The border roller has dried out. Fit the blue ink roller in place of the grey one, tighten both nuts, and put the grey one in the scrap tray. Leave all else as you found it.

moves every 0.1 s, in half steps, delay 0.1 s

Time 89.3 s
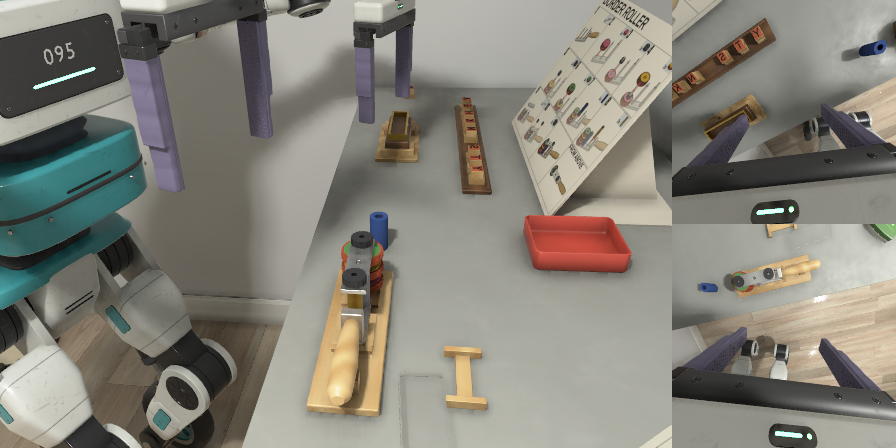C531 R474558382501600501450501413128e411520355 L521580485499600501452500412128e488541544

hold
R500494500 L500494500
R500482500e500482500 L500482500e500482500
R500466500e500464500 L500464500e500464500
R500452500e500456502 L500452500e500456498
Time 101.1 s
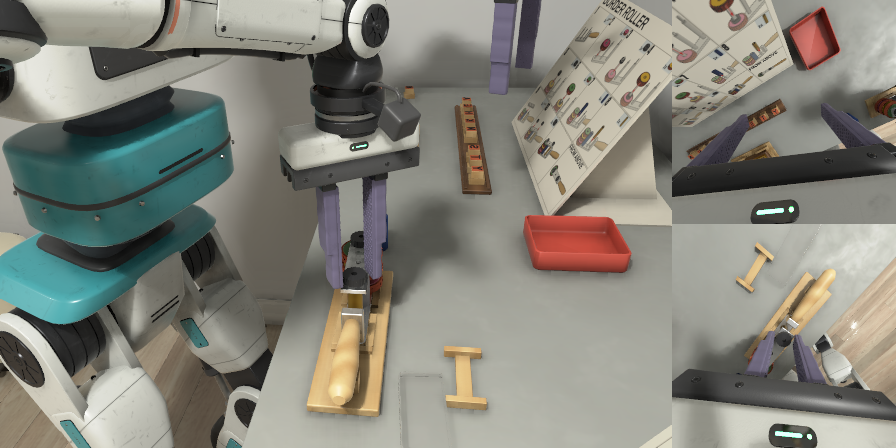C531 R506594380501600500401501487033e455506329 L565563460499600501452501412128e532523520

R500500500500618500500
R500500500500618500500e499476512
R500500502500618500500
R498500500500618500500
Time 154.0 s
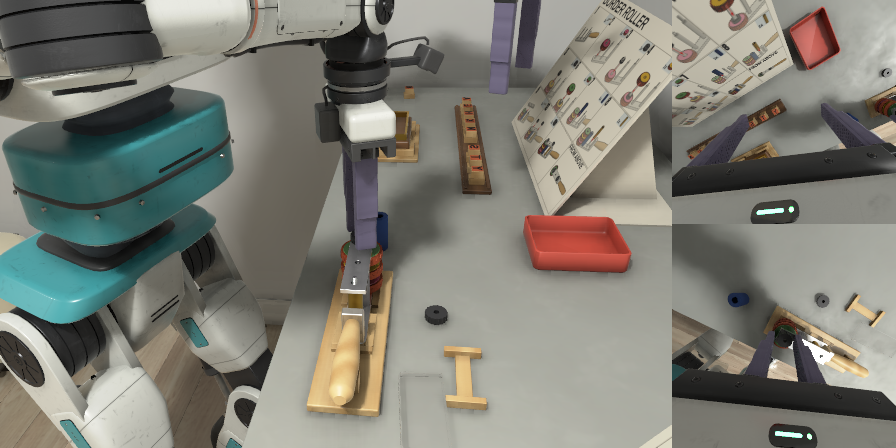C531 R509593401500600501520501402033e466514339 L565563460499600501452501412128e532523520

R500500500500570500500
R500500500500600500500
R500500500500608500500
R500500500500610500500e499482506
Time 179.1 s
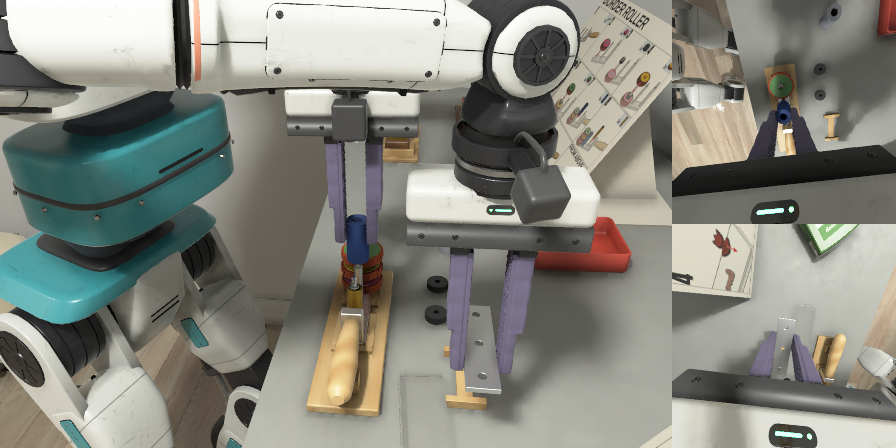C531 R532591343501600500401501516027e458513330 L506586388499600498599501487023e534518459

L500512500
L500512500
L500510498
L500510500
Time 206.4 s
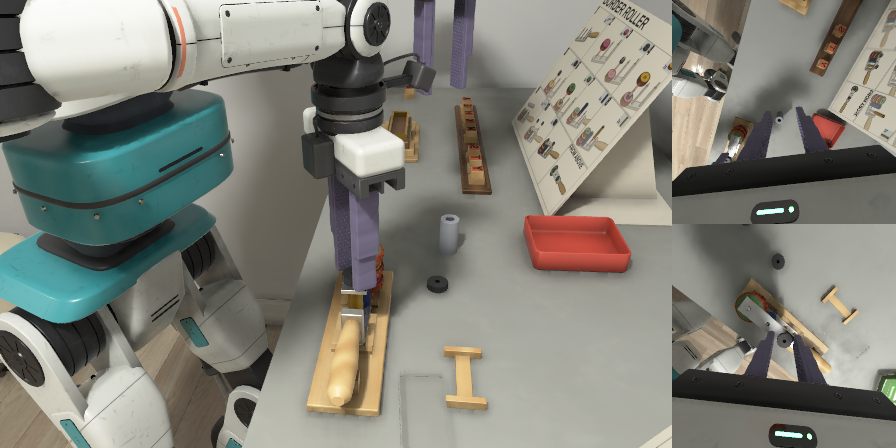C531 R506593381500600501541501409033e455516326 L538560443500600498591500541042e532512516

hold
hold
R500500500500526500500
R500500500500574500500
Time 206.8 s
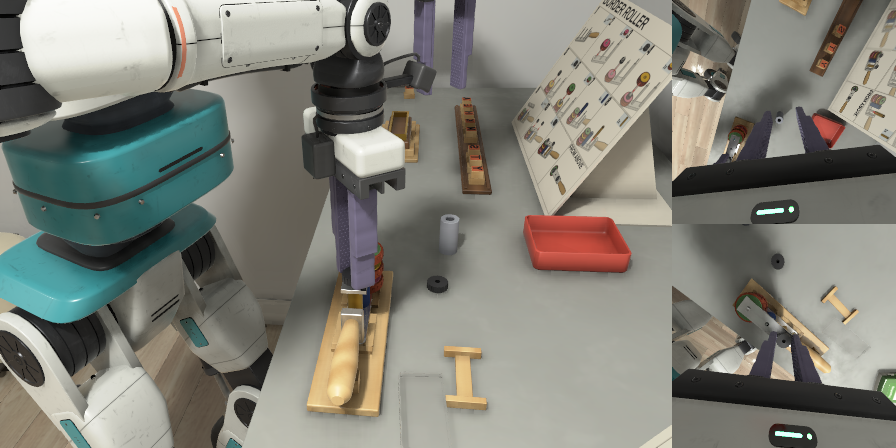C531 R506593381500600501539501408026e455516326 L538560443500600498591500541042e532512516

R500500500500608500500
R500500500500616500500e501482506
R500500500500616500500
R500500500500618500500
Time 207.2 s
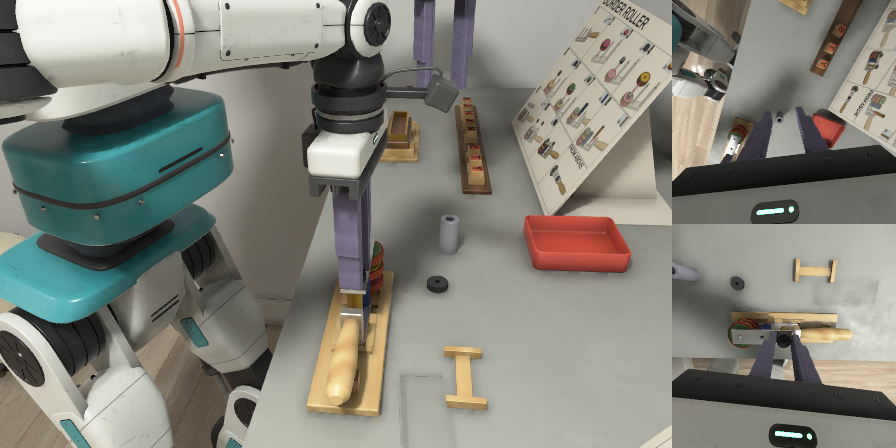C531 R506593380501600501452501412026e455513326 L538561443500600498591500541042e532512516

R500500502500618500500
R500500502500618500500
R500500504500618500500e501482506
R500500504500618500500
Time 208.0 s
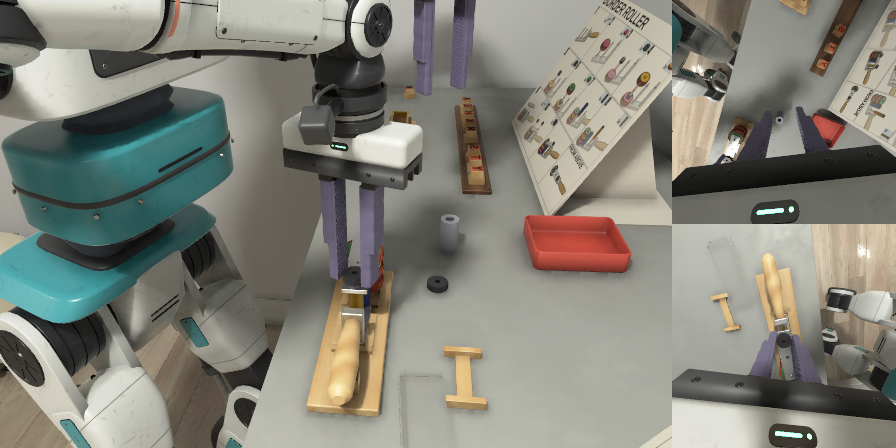C531 R505593380500600499425501567026e455506329 L537561443500600498591500541042e532512516

R502500504500616498500
R502500504500616498500e497478508
R502500502500618500500
R500500502500618500500
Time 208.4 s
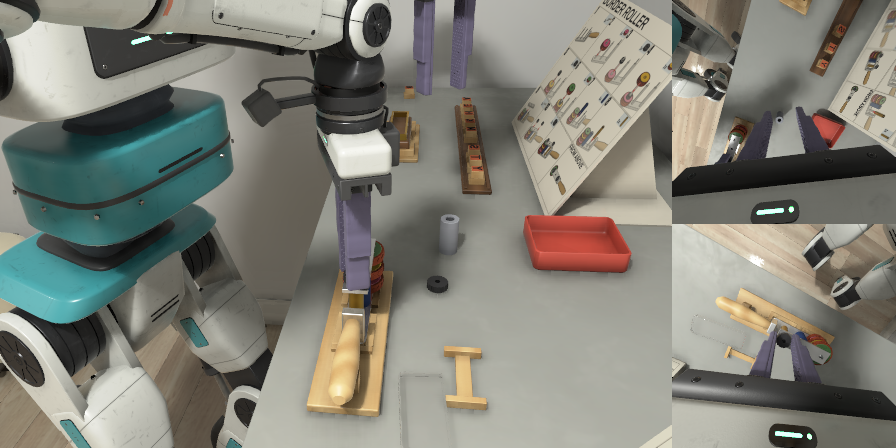C531 R505593380500600499505502600026e455502331 L537561443500600498591500541042e532512516

R500500500500618498500
R500500500500618498500e495472511
R502500500502618500500
R502500500500618500500
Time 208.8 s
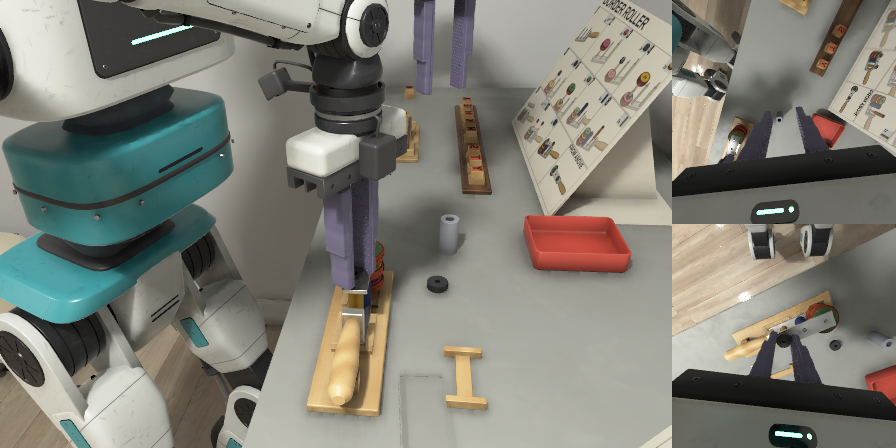C531 R505593381499600500581501559026e454497333 L538560443500600498591500541042e532512516

R502500498500618500500e498468520
R500500498500618500500
R500500498500592500514
R500500500500544500508
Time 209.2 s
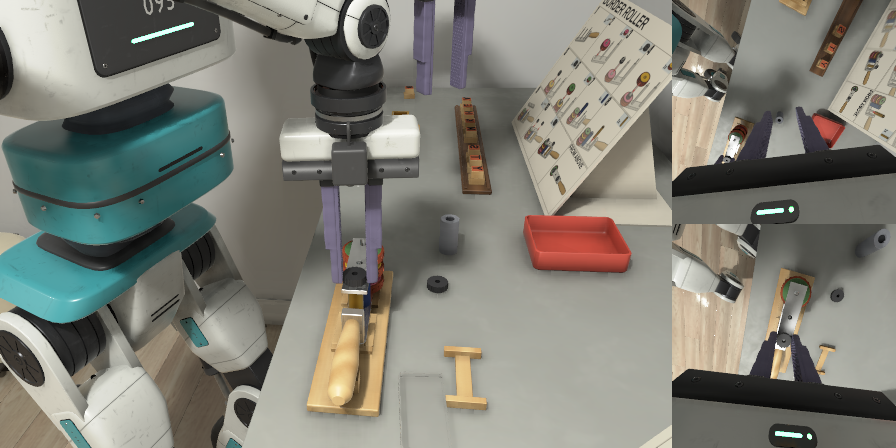C531 R506593381499600501599501487026e454492336 L538560443500600498591500541042e532512516

hold
hold
hold
hold
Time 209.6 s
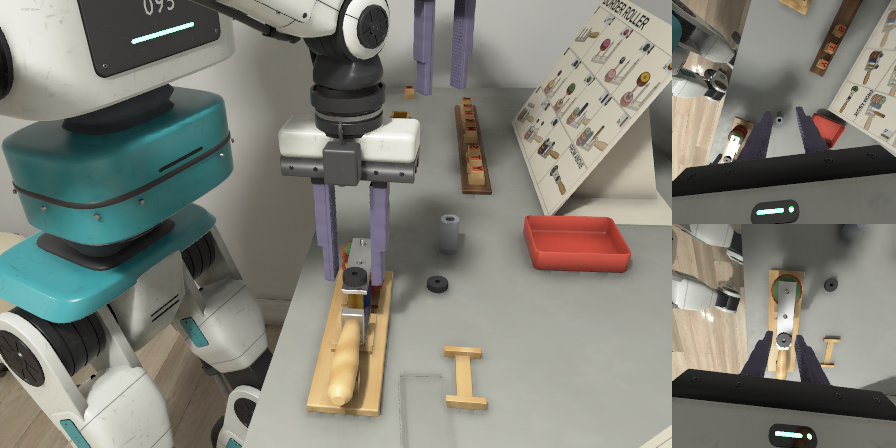C531 R506593381499600501597501476034e454491337 L538561443500600498591500541042e532512516

hold
hold
R500500500500472500500
R500500498500426500500
R500500498500394500500
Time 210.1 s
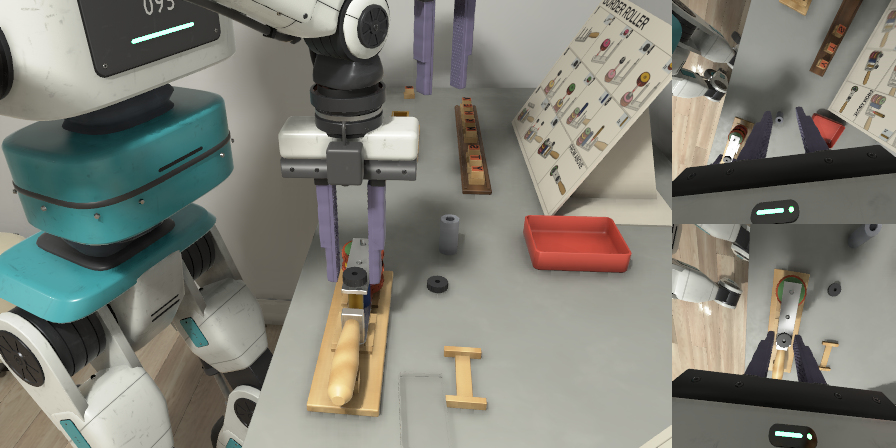C531 R506593381499600500600501502034e454493336 L538560443500600498591500541042e532512516

R500500500500384500500
R500500502500382500500
R500500500500382500500
R500500500500382498500e501518490
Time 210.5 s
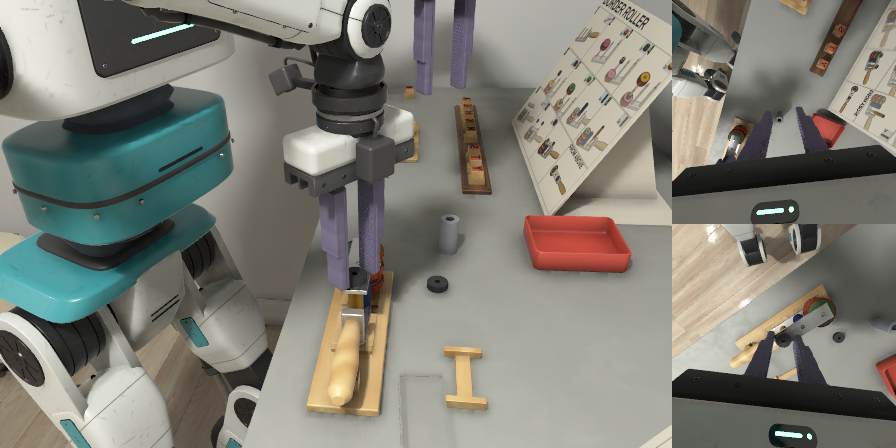C531 R505593381499600499561501579034e454500332 L538560443500600498591500541042e532512516

R500500500500382498500
R500500500500382500500
R500502500500384500500
R500502500500384500500
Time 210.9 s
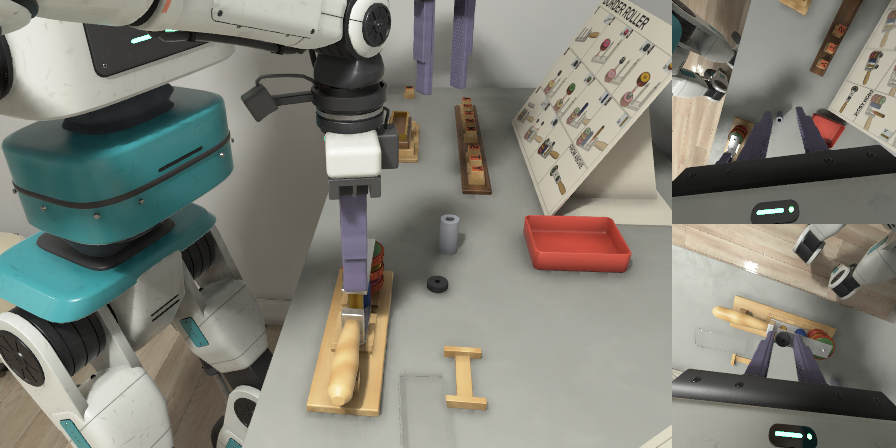C531 R505593380500600499487501599034e454503330 L538560443500600498591500541042e532512516

R500500500500382500500e501518494
R500500500500382500500
R500500500500382500500
R500502500500382500500e501514496
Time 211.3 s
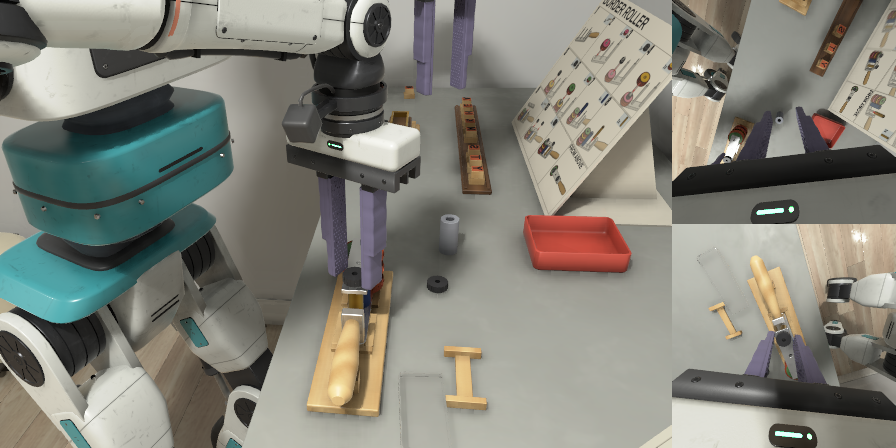C531 R506593380501600499415501552034e455507328 L538561443500600498591500541042e532512516

R500500500500382500500
R500500500500382500500
R500502500500384500500
R500500500500384500500e500512496
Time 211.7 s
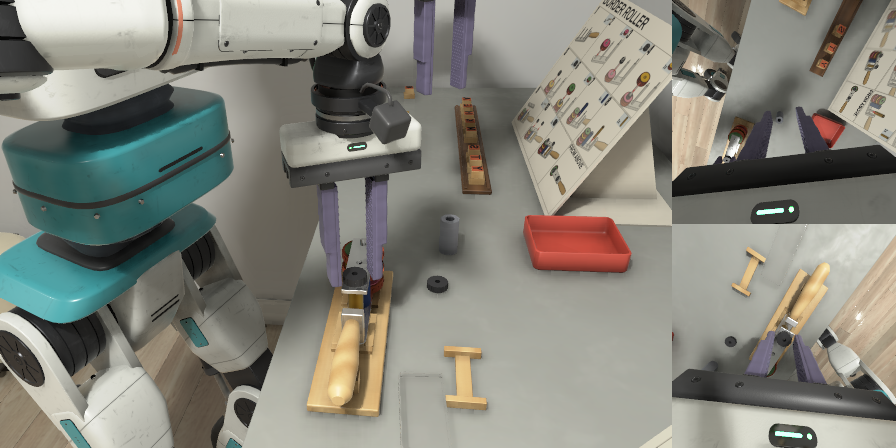C531 R506594380501600501406501466034e455511327 L538560443500600498591500541042e532512516

R500500500500382500500
R500500502500382500500
R500500500500382500500e502510500
R502500500500382500500
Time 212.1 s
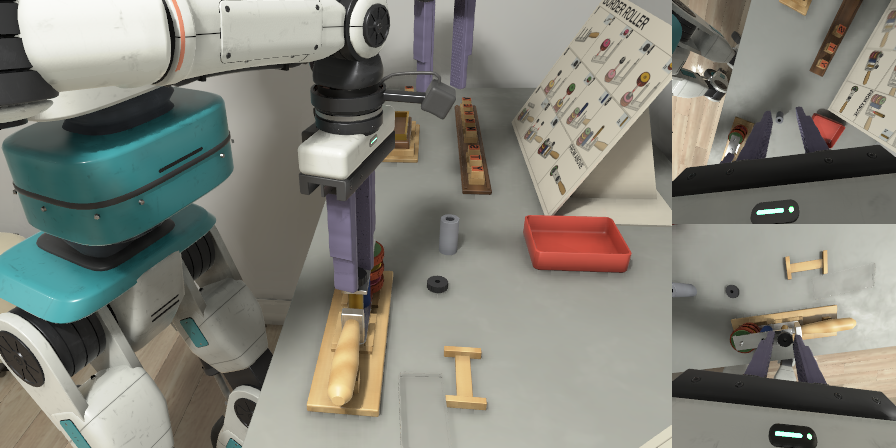C531 R506594381500600502468502405034e455514326 L538560443500600498591500541042e532512516

R502498500500382500500
R500500500500410500500
R500502500500458500500
hold
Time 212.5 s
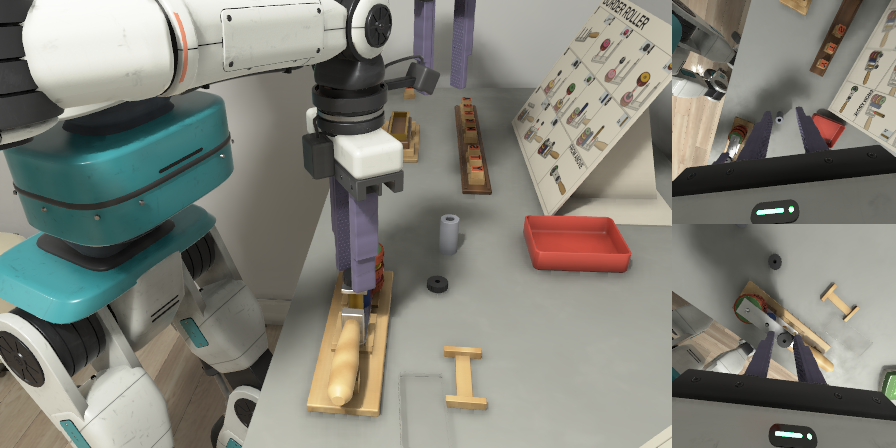C531 R506594381499600502541502409034e455517326 L538560443500600498591500541042e532512516

hold
R500500500500500500488
hold
hold
hold
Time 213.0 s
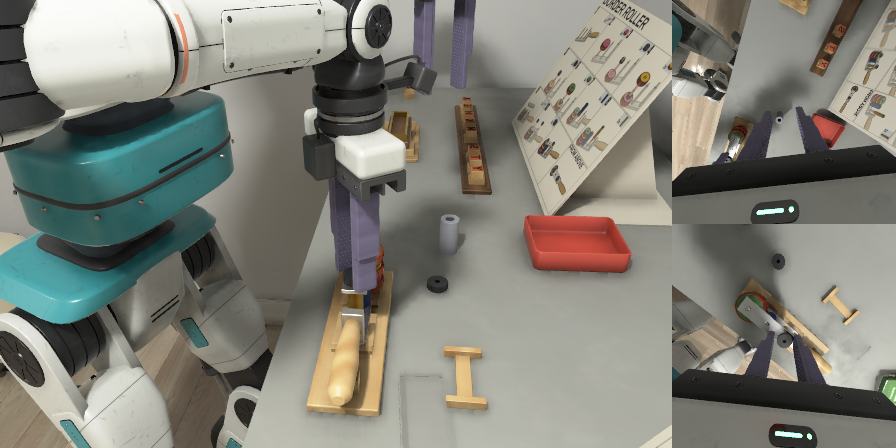C531 R507594381499600502541502409026e455517326 L538560443500600498591500541042e532512516

R498500500500508500500
R498500500500550500500e498488500
R500500500500594500500
R500500500500614500500
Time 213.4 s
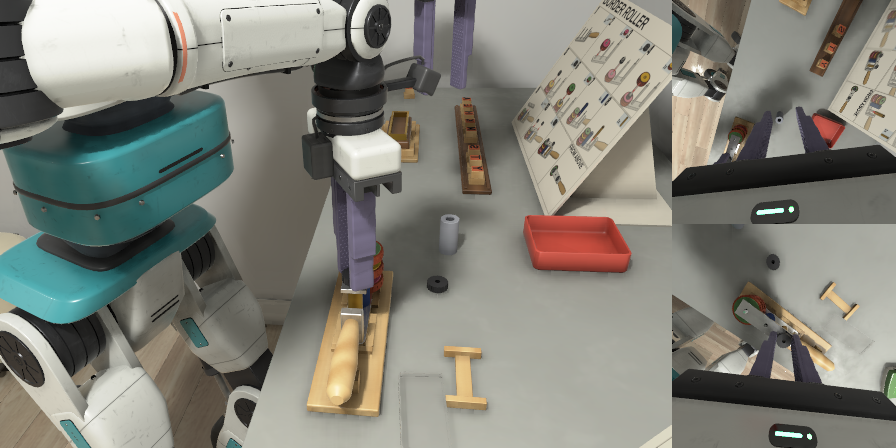C531 R506594381500600502516502401026e455515326 L538560443500600498591500541042e532512516

R500500502500618500500
R500500502500618500500e501482506
R500500502500616500500
R500500502500616500500
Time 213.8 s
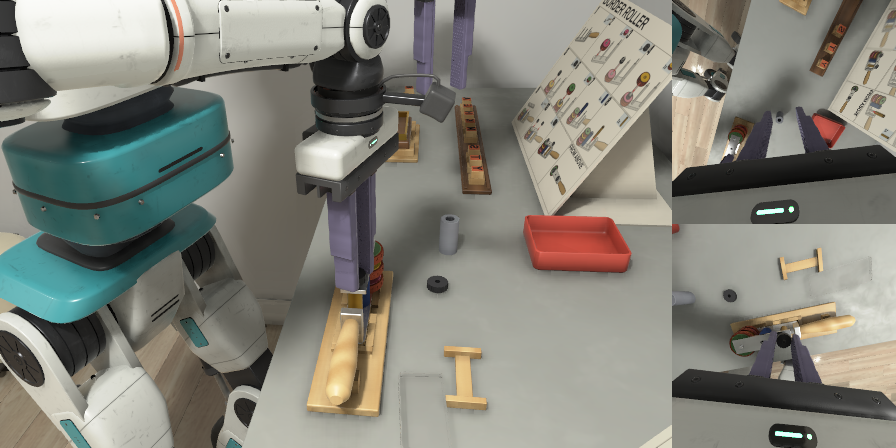C531 R506594380501600501433502426026e455512327 L538561442500600498591500541042e532512516

R500498502500618500500
R500500504500618500500
R500500504502618500500e501482508
R500500504502618500500
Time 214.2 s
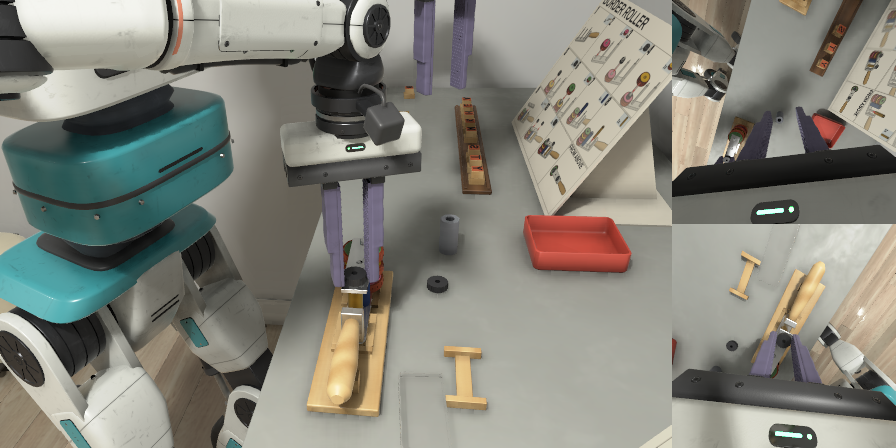C531 R506594380501600499400501494026e455511327 L538560443500600498591500541042e532512516

R500498504502618500500
R500500504502618500500
R500500504500618500500e499478508
R502500504500618500500
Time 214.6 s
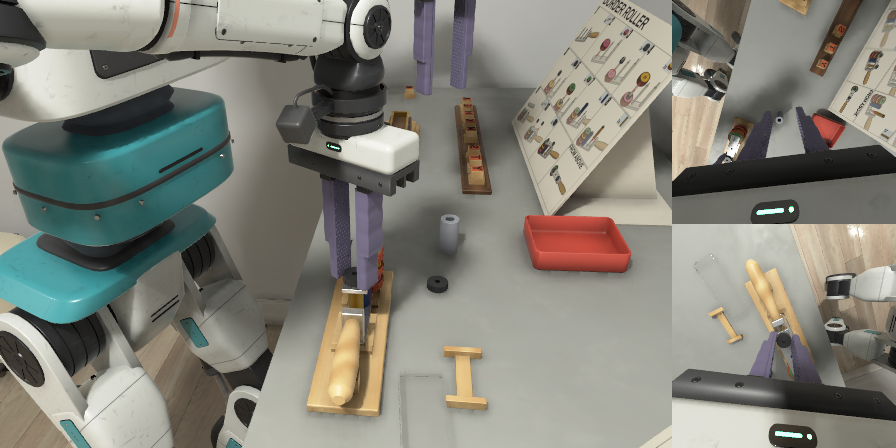C531 R505594380500600499442501581026e455505329 L538560442500600498591500541042e532512516

R502500504500618500500
R502500502500618498500
R502500502500618498500e497474510
R500500502500616500500
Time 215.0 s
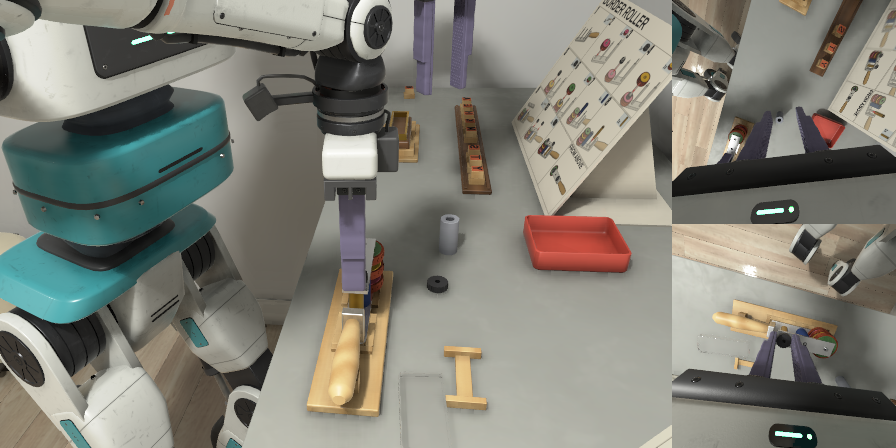C531 R505594381500600499528501596026e455501331 L538560443500600498591500541042e532512516

R500500502500616500500
R502500500500618500500
R502500500500618500500e496470517
R502500500500618498500
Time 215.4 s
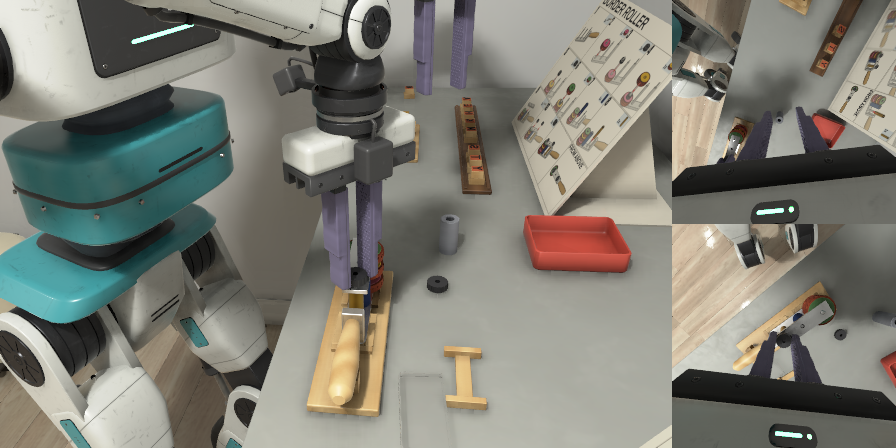C531 R506594381498600500592502539026e454495335 L538561443500600498591500541042e532512516

R500500498500610498515
R500500498500568500507
R500500498500524500500
hold
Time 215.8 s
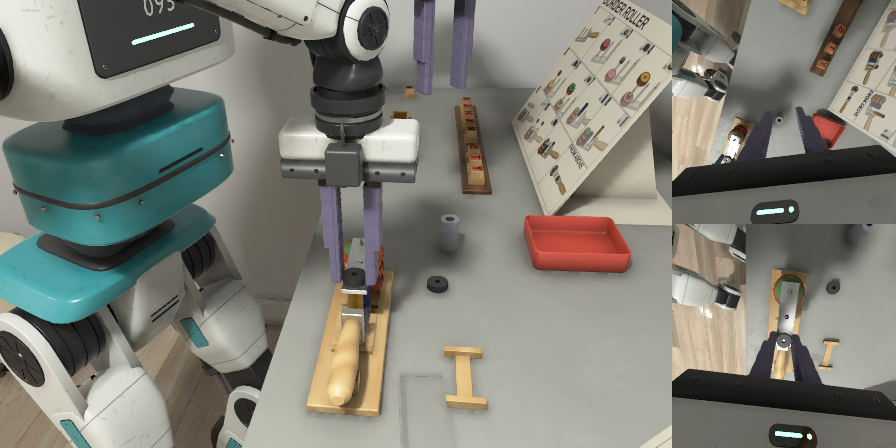C531 R506594381499600501597501478026e454492337 L538560443500600498591500541042e532512516

R500500500500492500500
R500500500500450500500
R500500500500406500500
R500500500500386500500
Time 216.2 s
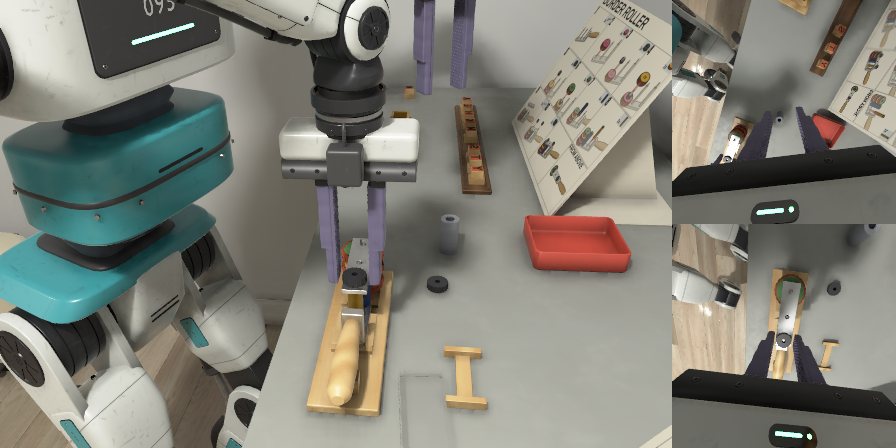C531 R506594381499600500600501502033e454495335 L538560443500600498591500541042e532512516

R500500500500382500500
R500500500500382500500e503522488
R502500500500382500500
R500500500500384498500
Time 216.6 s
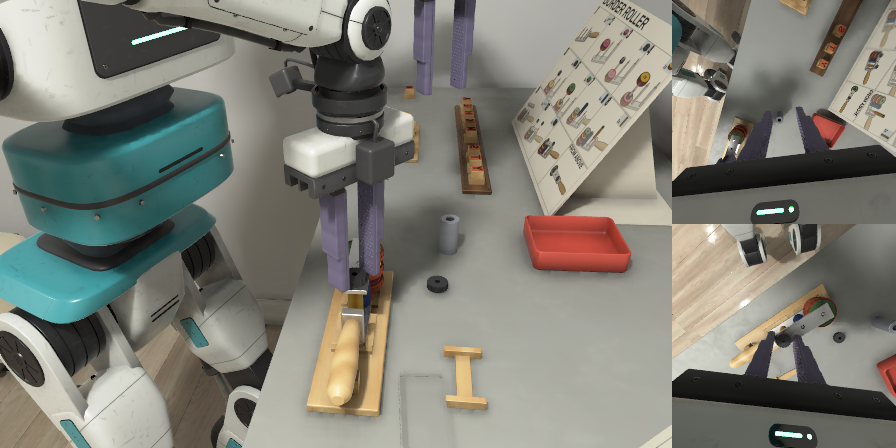C531 R506594381499600499561501579033e455500332 L538560443500600498591500541042e532512516

R500500500500384498500
R498500500500382500500
R500500500500382500500e501516494
R502500498500384500500
